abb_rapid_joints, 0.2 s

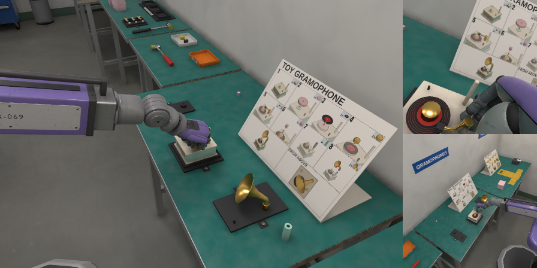R joints 3 73 27 13 -33 4, 662 14 76, 8 25 -97, 98 -19 3, 6, tips 16 38 122, 23 61 122, 6 57 123, -8 29 64, -17 31 57. Torso joints 712. Base. Camera 375 -658 692, 33 71 -62, 91 -42 -1
MoveAbsJ [3.4,72.9,27.5,12.7,-32.9,4.3], vmax, fine, tool0;
g_MoveTo 5.9;
Set_thumb [15.6,37.7,121.5];
Set_index [23.4,60.5,122.1];
Set_middle [6.1,56.7,122.6];
Set_ring [-8.1,29.3,64.1];
Set_little [-17.4,30.9,56.7];
Set_torso [712.0];
Set_base [0.0,0.0,0.0];

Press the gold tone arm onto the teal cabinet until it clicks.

MoveAbsJ [3.4,72.6,28.5,13.1,-32.7,3.8], vmax, fine, tool0;
g_MoveTo 0.0;
Set_thumb [15.6,44.2,119.4];
Set_index [22.7,56.7,121.2];
Set_middle [6.2,54.0,121.3];
Set_ring [-8.0,29.5,64.0];
Set_little [-16.5,31.4,57.5];
Set_base [-0.2,0.1,0.0];
